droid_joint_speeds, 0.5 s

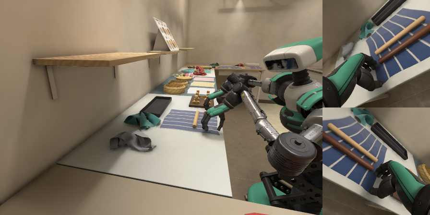R joints 107 57 -75 132 60 -89 72, 512 -132 25, 0 0 -100, 100 0 0, 41, tips 15 19 125, 21 75 125, 4 74 126, -12 75 121, -28 77 109. L joints 91 52 -58 132 54 -98 68, 512 126 27, 0 0 -100, -100 0 0, 41, tips 15 -19 124, 21 -75 125, 4 -74 125, -13 -75 122, -27 -77 109. Torso joints 80. Base. Camera 552 956 406, 24 -91 -33, -97 -26 0

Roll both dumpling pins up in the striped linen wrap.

[-0.05, -0.01, -0.04, -0.01, -0.07, 0.04, 0.02, 0.58, 0.000, 0.000, 0.000, 0.000, 0.000, 0.000, 0.000, 0.000, 0.000, 0.000, 0.000, 0.000, 0.000, 0.000, 0.000, -0.02, 0.02, -0.07, 0.01, -0.05, 0.06, 0.02, 0.58, 0.000, 0.000, 0.000, 0.000, 0.000, 0.000, 0.000, 0.000, 0.000, 0.000, 0.000, 0.000, 0.000, 0.000, 0.000, 0.001, 0.000, 0.000, 0.000]
